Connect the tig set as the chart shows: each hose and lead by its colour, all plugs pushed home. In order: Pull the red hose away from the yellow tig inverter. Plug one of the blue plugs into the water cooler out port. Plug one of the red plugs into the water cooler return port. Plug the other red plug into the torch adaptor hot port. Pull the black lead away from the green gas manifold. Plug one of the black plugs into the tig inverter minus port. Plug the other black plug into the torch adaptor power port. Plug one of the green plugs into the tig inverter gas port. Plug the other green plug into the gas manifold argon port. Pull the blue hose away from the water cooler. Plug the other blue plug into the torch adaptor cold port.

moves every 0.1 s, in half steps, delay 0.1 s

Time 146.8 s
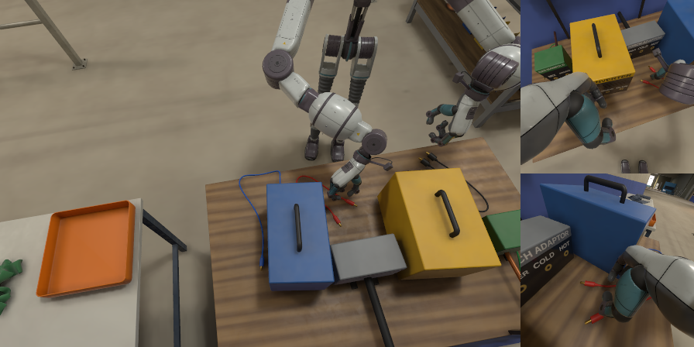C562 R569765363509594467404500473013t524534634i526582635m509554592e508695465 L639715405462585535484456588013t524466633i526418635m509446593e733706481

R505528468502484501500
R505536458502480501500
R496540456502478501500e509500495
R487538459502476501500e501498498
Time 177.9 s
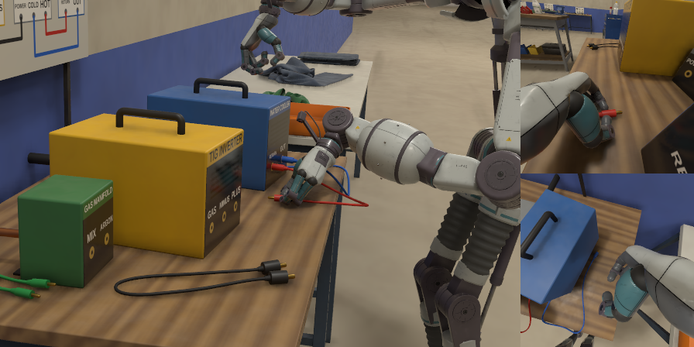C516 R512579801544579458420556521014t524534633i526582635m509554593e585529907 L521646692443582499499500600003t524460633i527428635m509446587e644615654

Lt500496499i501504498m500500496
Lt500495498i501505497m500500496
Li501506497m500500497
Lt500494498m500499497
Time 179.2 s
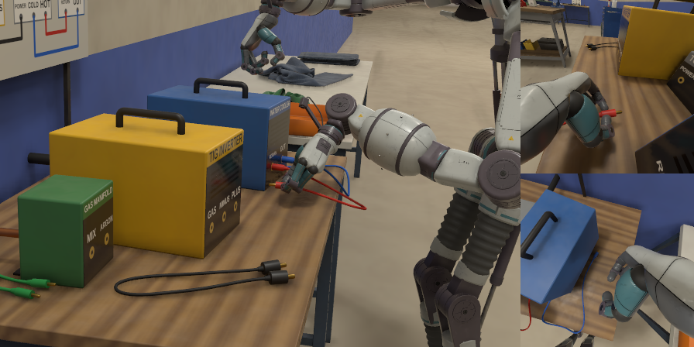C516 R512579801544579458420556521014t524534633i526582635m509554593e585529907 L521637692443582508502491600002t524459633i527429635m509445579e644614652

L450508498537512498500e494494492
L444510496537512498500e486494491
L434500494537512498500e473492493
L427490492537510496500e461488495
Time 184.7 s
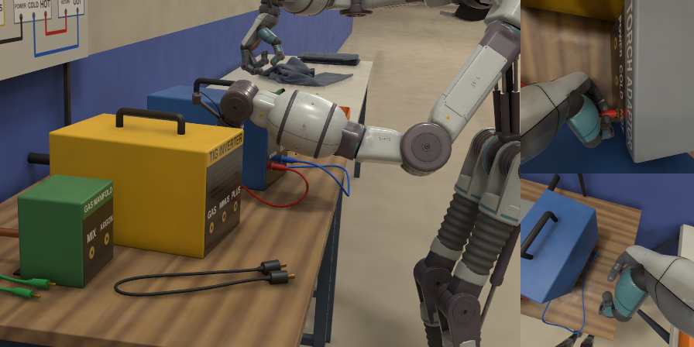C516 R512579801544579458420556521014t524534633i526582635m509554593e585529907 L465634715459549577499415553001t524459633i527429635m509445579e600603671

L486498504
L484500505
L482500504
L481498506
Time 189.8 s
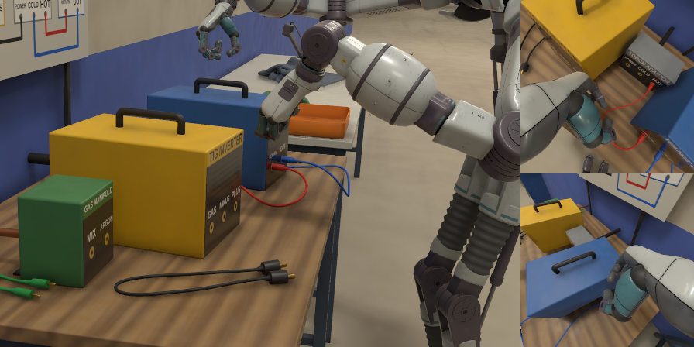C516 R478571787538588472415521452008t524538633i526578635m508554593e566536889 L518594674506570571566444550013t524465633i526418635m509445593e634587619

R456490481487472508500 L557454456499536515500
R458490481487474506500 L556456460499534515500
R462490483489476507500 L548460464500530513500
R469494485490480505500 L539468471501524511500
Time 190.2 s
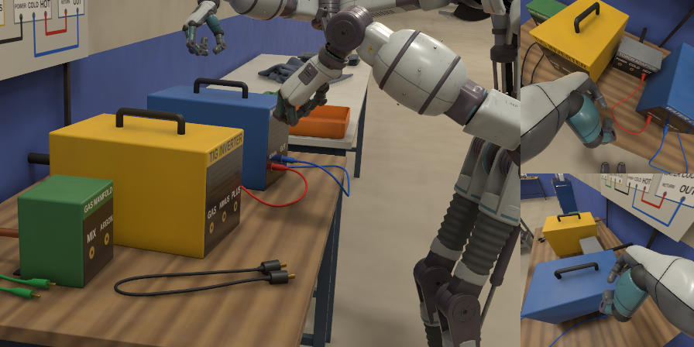C516 R469568783539587471426511434008t524538633i526578635m508554593e559539880 L530585665515574566582454533013t524465633i526418635m509445593e646580610

R477494488492484504500 L531474477501520509500
R486498493495490502500 L520482486502514505500
L509492492
hold
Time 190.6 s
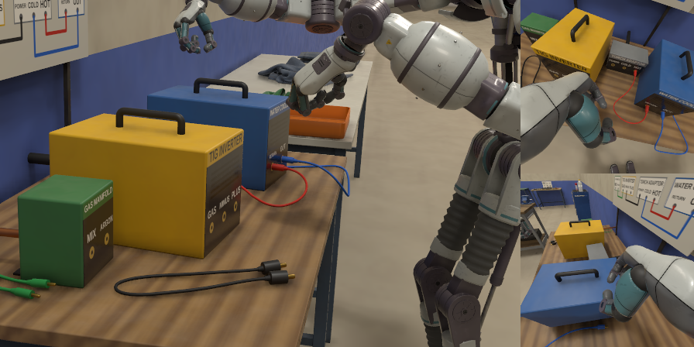C516 R464567781540587470435505424008t524538633i526578635m508554593e554540873 L537579660520575564589460520013t524465633i526418635m509445593e652576606

hold
hold
hold
B500501500
B500503500
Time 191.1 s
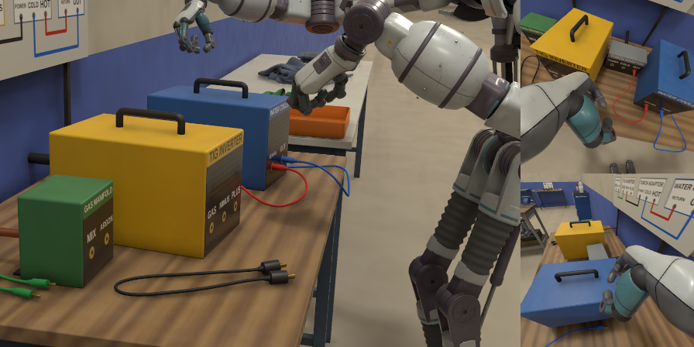C516 R464567781540587470435504424008t524538633i526578635m508554593e554540873 L537579659520574564589459519013t524465633i526418635m509445593e652576606

B501505500
B501506499
B501507499
B501508499
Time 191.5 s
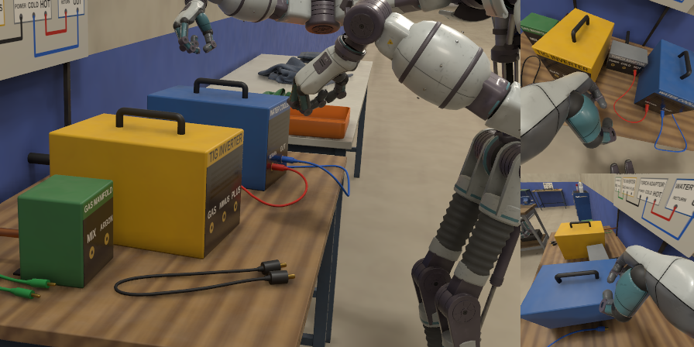C516 R464567779540587470435504425008t524538633i526578635m508554593e554540871 L537579658520574564589459519013t524465633i526418635m509445593e652576604

B502510500
B502512499
B502513499
L499502497 B502514499
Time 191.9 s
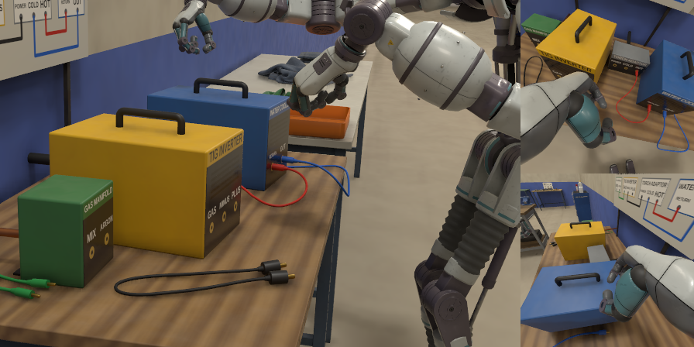C516 R464567776540587470434504425008t524538633i526578635m508554593e554540867 L537579654520574564589459519013t524465633i526418635m509445593e652576600

B502516499
B502517499
B503518499
B503520498
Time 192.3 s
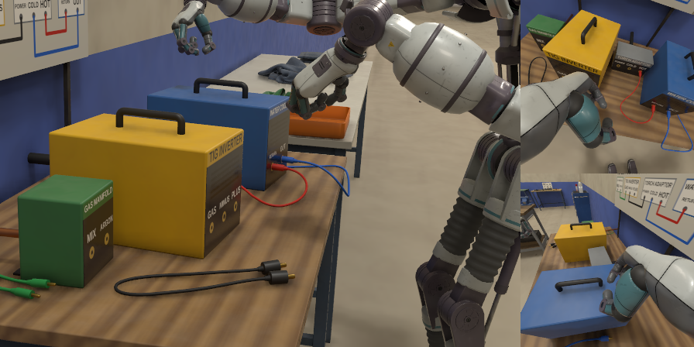C516 R464567770540587470434504425008t524538633i526578635m508554593e555540861 L537579649521574564589459519013t524465633i526418635m509445593e651576593

B503521498
B503522498
B504524499
B504525498
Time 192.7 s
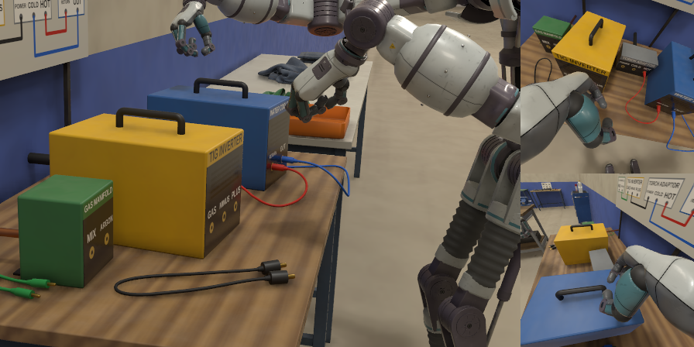C516 R464567762540587470434505425008t524538633i526578635m508554593e555540853 L536579640521574564589459518013t524465633i526418635m509445593e650576585

B504526498
B504527498
B504528498
B504529498
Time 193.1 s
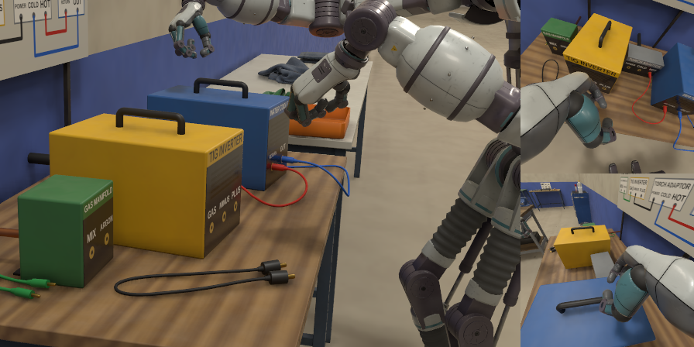C516 R464567753540587470433504426008t524538633i526578635m508554593e555540842 L535579631521574563590459518013t524465633i526418635m509445593e649576574

B505531498
B505532498
B505532497
B505533497
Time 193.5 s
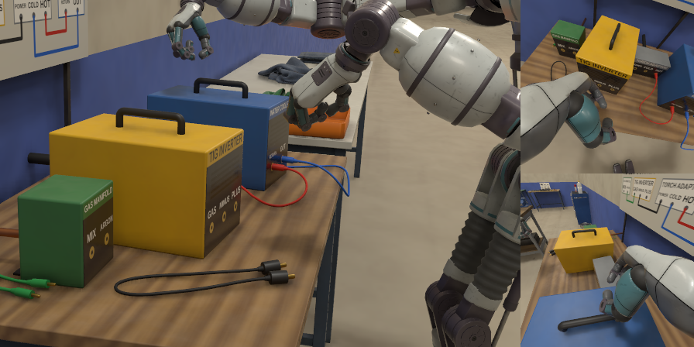C516 R463567741540587469433504426008t524538633i526578635m508554593e556540830 L534579619522574563590459517013t524465633i526418635m509445593e648576561

B505534497
B505535498
B505536498
B506537497
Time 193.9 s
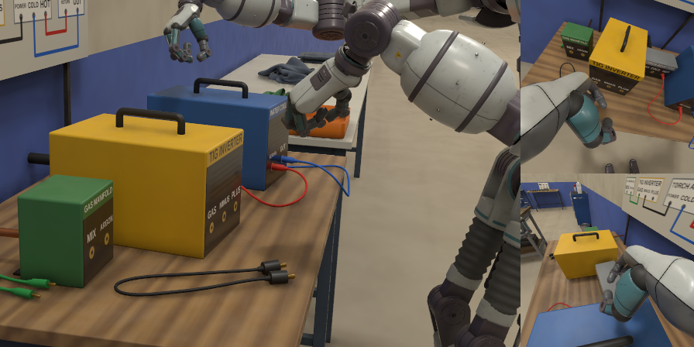C516 R463567727539587469432504427008t524538633i526578635m508554593e556540816 L533579604522574563590459516013t524465633i526418635m509445593e646576546

B506538497
B506538497
B506539497
B506539497
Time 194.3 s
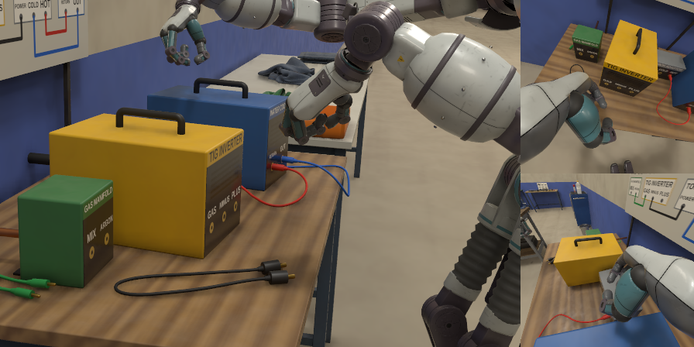C516 R462567712539587469432505427008t524538633i526578635m508554593e556540801 L531579588523574563590459516013t524465633i526418635m509445593e644576530

B506540497
B506540497
B506541497
B506541497
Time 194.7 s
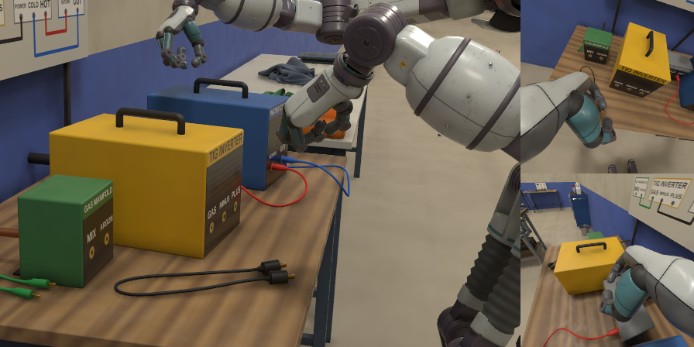C516 R462567697539587468431504428008t524538633i526578635m508554593e556540785 L530579573523574563590459515013t524465633i526418635m509445593e642576514

B506542497
B506542497
B506542497
B507542497
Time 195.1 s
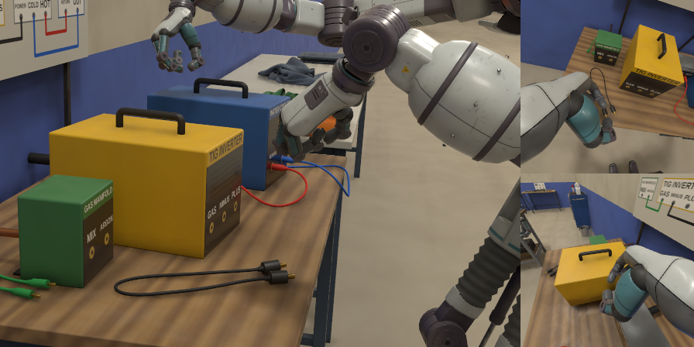C516 R461567681539587468430504428008t524538633i526578635m508554593e556540768 L528579556524574563590459514013t524465633i526418635m509445593e639576496

B507543497
B506543497
B506543496
B507542496
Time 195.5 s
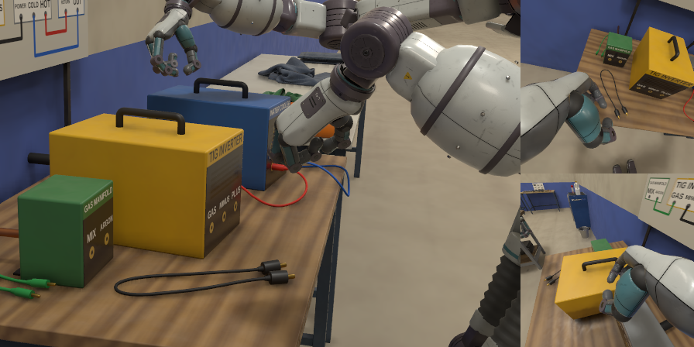C516 R460567665538587468430505429008t524538633i526578635m508554593e556540751 L525579539524574562590459513013t524465633i526418635m509445593e637576478

B507542497
B506542497
B506543497
B506543497
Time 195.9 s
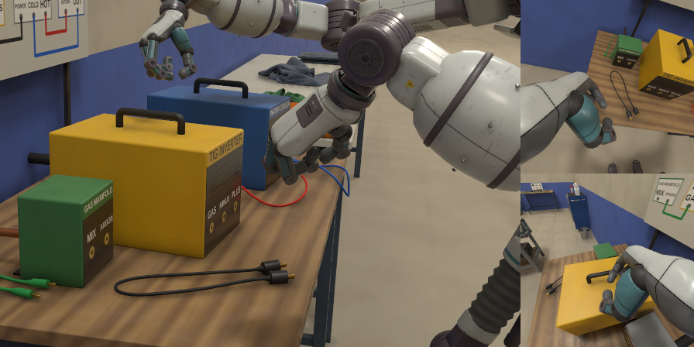C516 R459567649538587467429505430008t524538633i526578635m508554593e556540734 L523579522525574562590459512013t524465633i526418635m509445593e634576460

B506542497
B506541497
B507541497
B507541497
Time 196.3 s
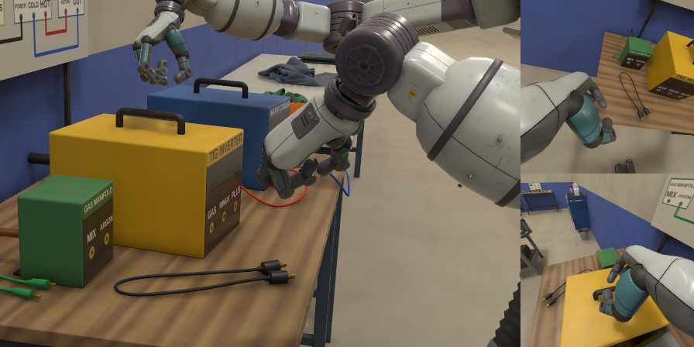C516 R458567632538587467428505430008t524538633i526578635m508554593e555540717 L521579505525574562591459512013t524465633i526418635m509445593e631576442

B506540497
B506540497
B506539497
B506539497
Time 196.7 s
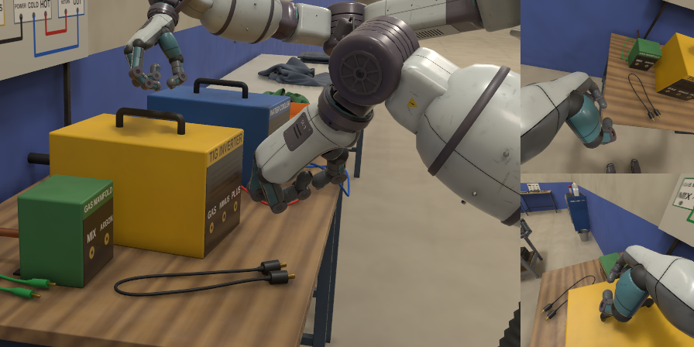C516 R456567617537587467428505431008t524538633i526578635m508554593e555540700 L518579489526574562591459511013t524465633i526418635m509445593e628576425

B505538497
B505537497
B506536497
B506536498
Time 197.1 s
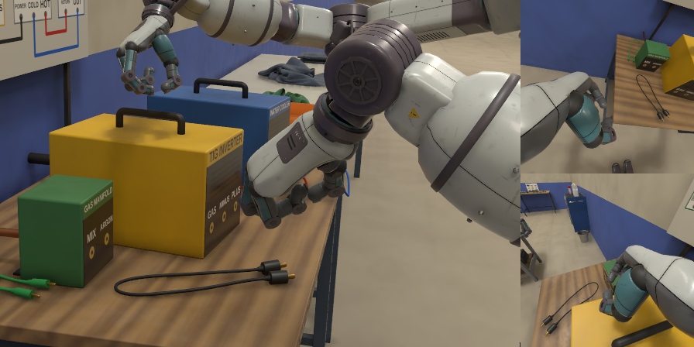C516 R455567602537587466427505432008t524538633i526578635m508554593e554540685 L516579474527574561591459510013t524465633i526418635m509445593e625576409

B505535498
B505534497
B505533497
B505533498
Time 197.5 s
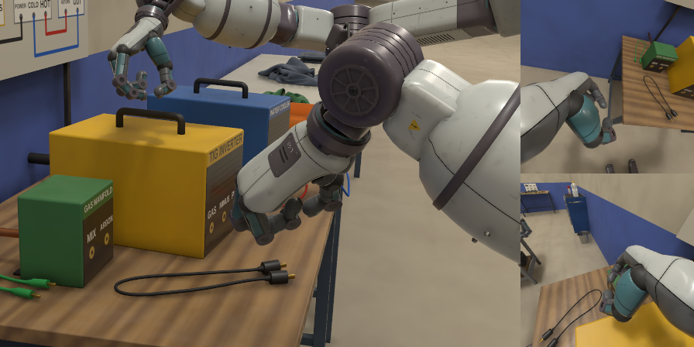C516 R453567589537587466427505432008t524538633i526578635m508554593e553540671 L513579460527574561591459509013t524465633i526418635m509445593e622576395

B504531498
B504530498
B505529498
B505528498
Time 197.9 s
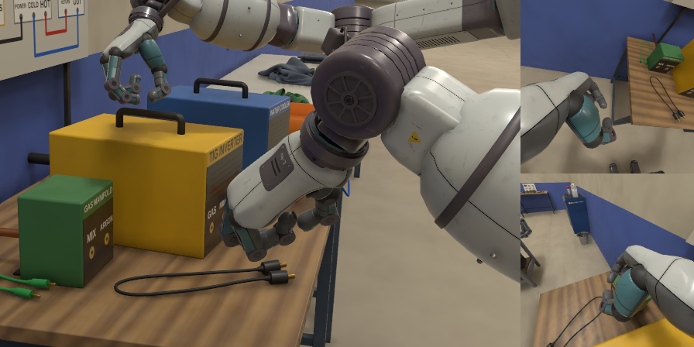C516 R452567577537587466426505433008t524538633i526578635m508554593e553540658 L511579448528574561591459509013t524465633i526418635m509445593e619576381

B504527498
B503526498
B504525498
B504523498
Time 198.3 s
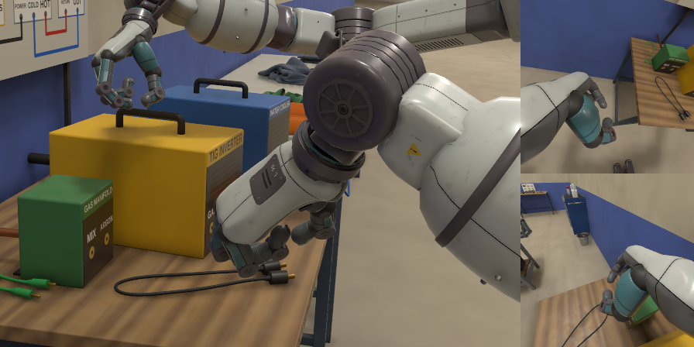C516 R451567566536587466426505433008t524538633i526578635m508554593e552540647 L509579437528574561591459508013t524465633i526418635m509445593e617576370

B503522498
B503521498
B503520499
R500498500 B503518499
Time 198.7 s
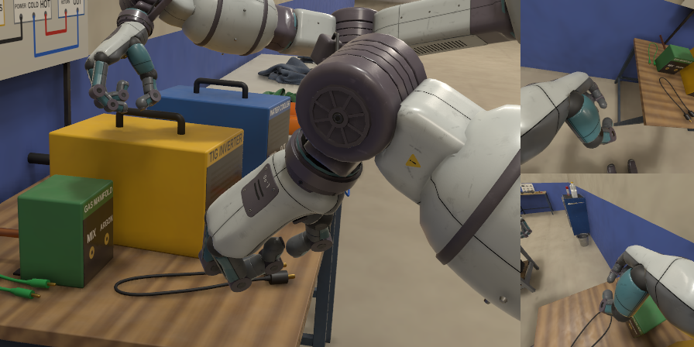C516 R450567559536587465426505433008t524538633i526578635m508554593e551540638 L507579429528574561591459508013t524465633i526418635m509445593e615576361

B502516499
B502515499
B502514499
B502513499
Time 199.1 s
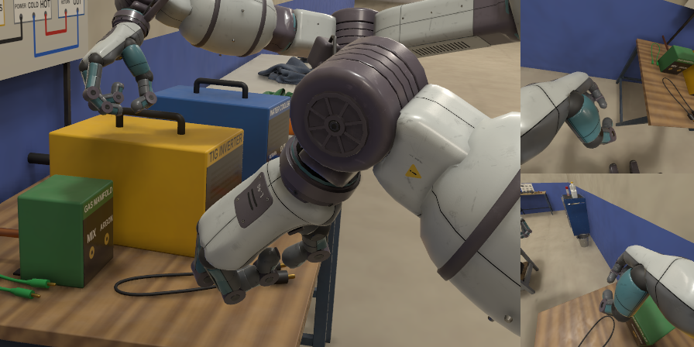C516 R449567551536587465425505434008t524538633i526578635m508554593e550540631 L506579421528574561591459507013t524465633i526418635m509445593e613576354

B502511499
B502510499
B501508499
B501507499
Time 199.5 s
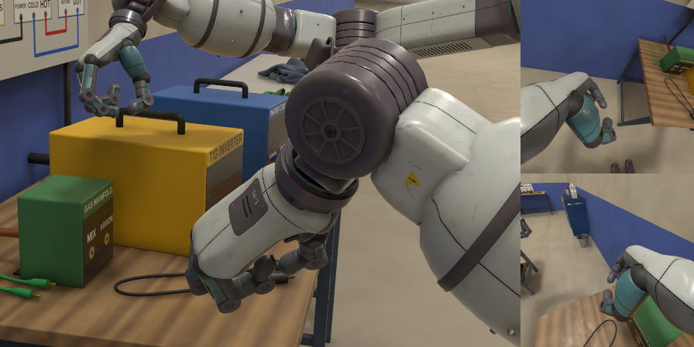C516 R448567547536587465425505434008t524538633i526578635m508554593e550540626 L505579417529574561591459507013t524465633i526418635m509445593e612576349

B501505500
B500504500
B500503500
hold
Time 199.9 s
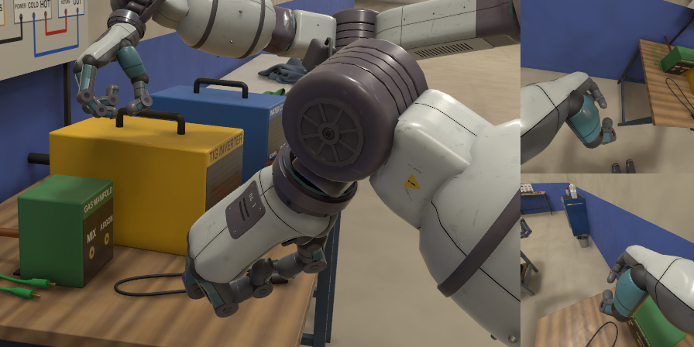C516 R448567545536587465425505434008t524538633i526578635m508554593e550540624 L505579415529574561591459507013t524465633i526418635m509445593e611576346

hold
hold
hold
Re499522489
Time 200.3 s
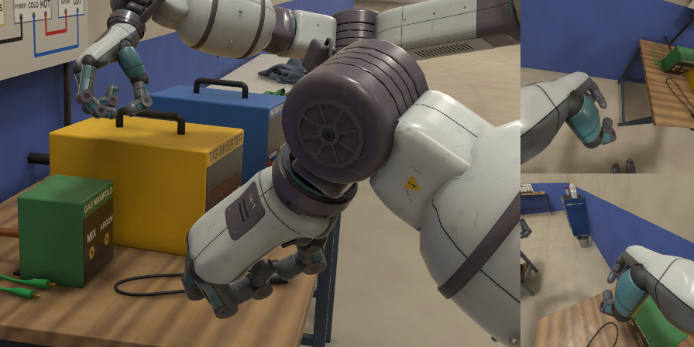C516 R448567544536587465425505434008t524538633i526578635m508554593e550540624 L505579414529574561591459507013t524465633i526418635m509445593e611576346

Re497544478
Re496554469
Re495552465
Re494550462
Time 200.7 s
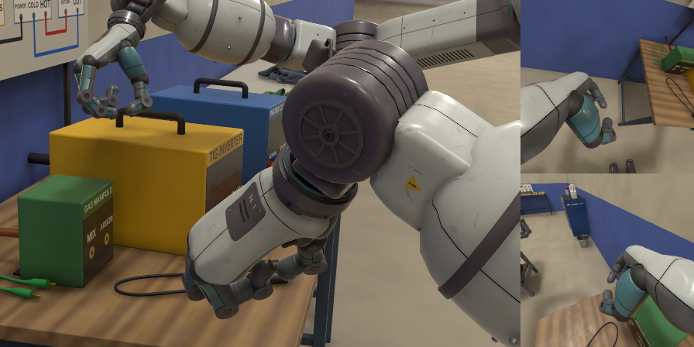C516 R448567544536586465425504434008t524538633i526578635m508554593e550547620 L505579414529574561591459507013t524465633i526418635m509445593e611576346

Re493550458
R503504499e492550455
Re491544451
Re490542448
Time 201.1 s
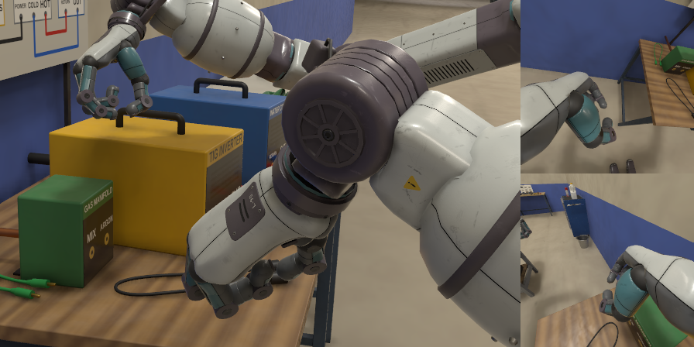C516 R448567545535586464425504434008t524538633i526578635m508554593e549558611 L505579415529574561591459507013t524465633i526418635m509445593e611576346

Re487540445
Re487540440
Re487534440
R501500498
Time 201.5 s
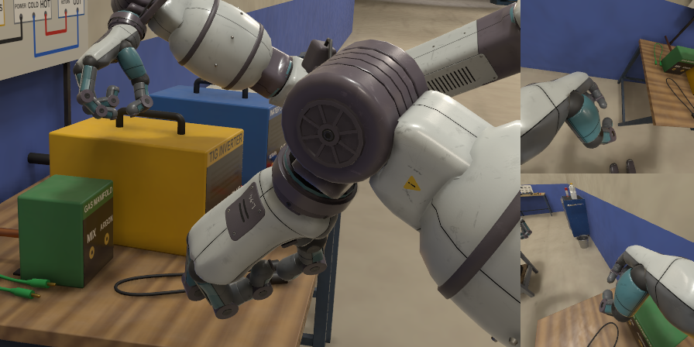C516 R448567545535586464425504434008t524538633i526578635m508554593e547568600 L505579415529574561591459507013t524465633i526418635m509445593e611576346

hold
hold
R504528499501498509500
R507556498500496519500
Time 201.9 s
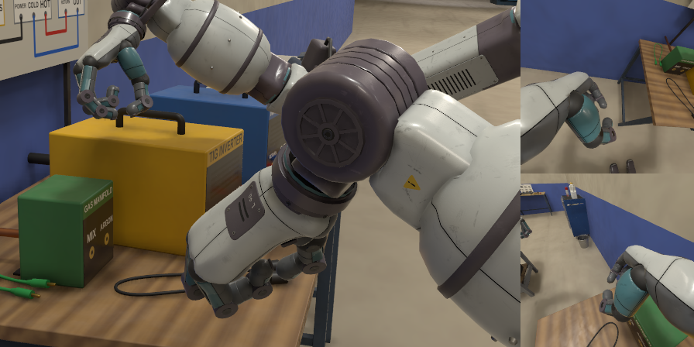C516 R448567545536587465425504434008t524538633i526578635m508554593e546570596 L505579414529574561591459507013t524465633i526418635m509445593e611576346

R513584500499494527500
R515590501502496532500e564572505
R511588504507498534500
R507574504512500534500
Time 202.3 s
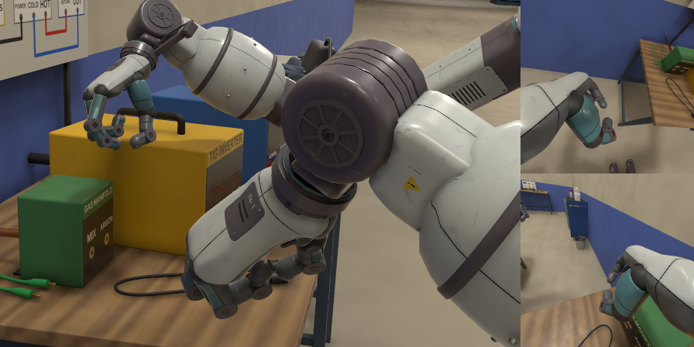C516 R450583544521592466427491432008t524538633i526578635m508554593e556581597 L505579414529574561591459507013t524465633i526418635m509445593e611576346

R500552506519502532500
R496538507524504527500
R494530506530504523500
R492534506531504519500
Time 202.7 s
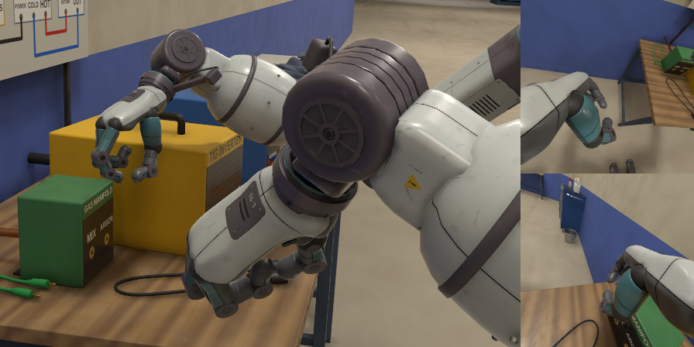C516 R449595546499598478430484431008t524538633i526578635m508554593e567590600 L505579415529574561591459507013t524465633i526418635m509445593e611576346

R489542507533504515500
R489546507532502511500
R490548505527500507500
R492544504522500503500
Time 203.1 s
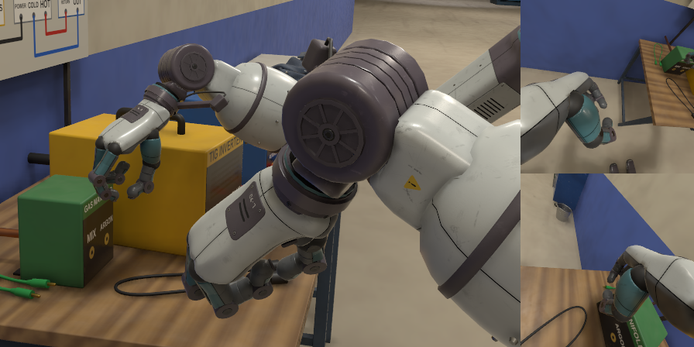C516 R446603549487599502429492430008t524538633i526578635m508554593e569590602 L505579414529574561591459507013t524465633i526418635m509445593e611576346

R495534502516500501500
R496522501512498502500
hold
R500504500502500501500
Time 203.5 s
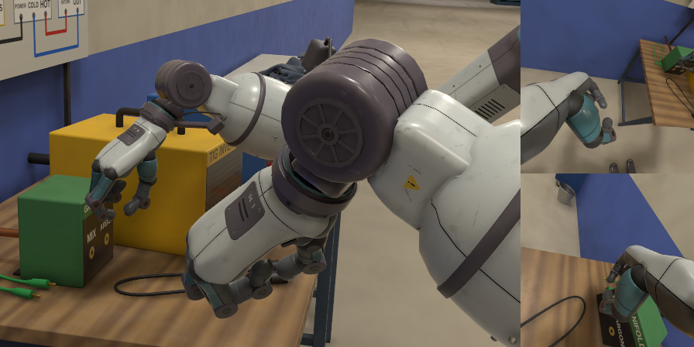C516 R445611550485598514430500429008t524538633i526578635m508554593e569591601 L505579414529574561591459507013t524465633i526418635m509445593e611576346

hold
hold
hold
R503522499500504500500
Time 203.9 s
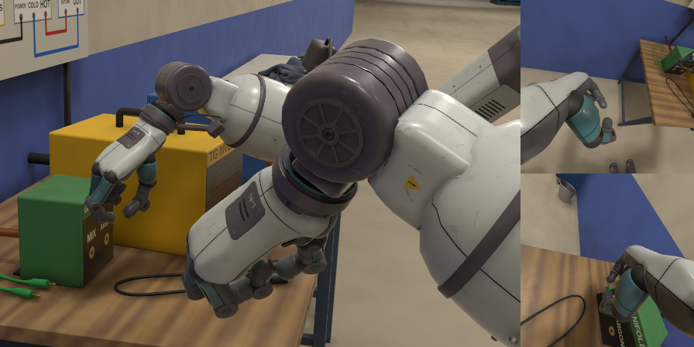C516 R445611550485598515430500429008t524538633i526578635m508554593e569591601 L505579414529574561591459507013t524465633i526418635m509445593e611576346

R503546497500508500500
R505560498500508500500
R504558499500508500500
R505560498500510500500
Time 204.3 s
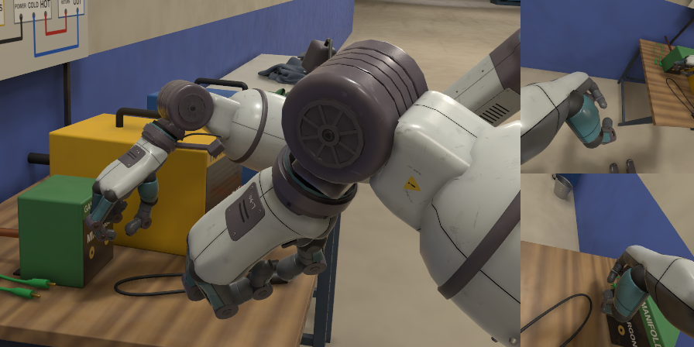C516 R445620550486598516426500432008t524538633i526578635m508554593e572594600 L505579414529574561591459507013t524465633i526418635m509445593e611576346

R508562496500510500500
R506554496500508500500
R505546498500506500500
R503536499499506502500
